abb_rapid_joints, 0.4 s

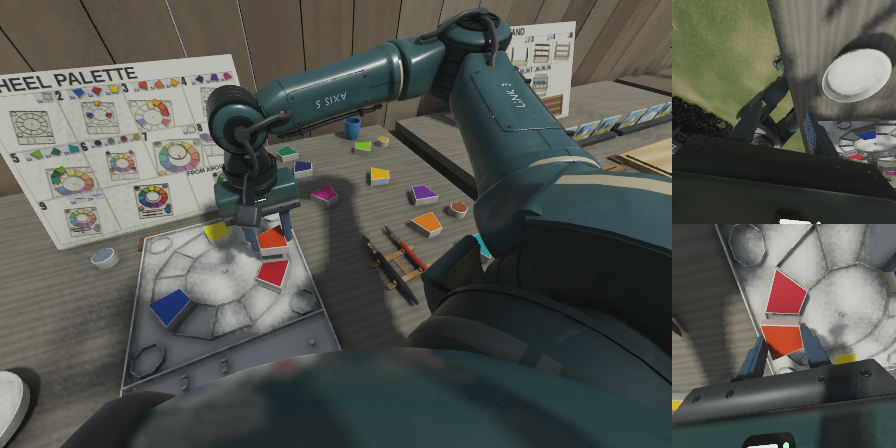R joints 108 42 -105 118 -79 82 -90, 386 -142 56, 0 0 -100, 27 96 0, 46. L joints 144 78 -126 117 -52 108 90, 286 326 156, -32 -20 -93, 73 -68 -10, 58. Torso joints 277. Base. Head -39 46. Camera 92 -51 386, 54 -44 -72, -63 -78 0
T_ROB_R: MoveAbsJ [108.3,41.9,-104.6,118.1,-79.3,81.9,-90.5], vmax, fine, tool0;
T_ROB_R: g_MoveTo 46.1;
T_ROB_L: MoveAbsJ [143.6,78.3,-126.0,117.0,-51.9,107.6,90.5], vmax, fine, tool0;
T_ROB_L: g_MoveTo 58.2;
Set_torso [276.7];
Set_base [0.0,0.0,0.0];
Set_head [-39.0,45.8];

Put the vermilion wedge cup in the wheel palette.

T_ROB_R: MoveAbsJ [105.9,41.6,-105.8,118.7,-82.1,79.9,-89.2], vmax, fine, tool0;
T_ROB_R: g_MoveTo 43.4;
Set_base [0.1,-0.1,0.0];
Set_head [-38.9,45.7];
